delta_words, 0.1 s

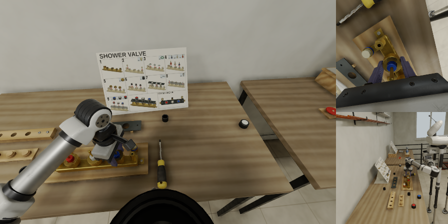R -184 494 243, 0 100 -1, -17 -1 -98, 45. Base. Head -6 47. Camera 564, 0 73 68, 100 0 0

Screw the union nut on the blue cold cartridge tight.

R right 0 cw 19 close 10 B500500500
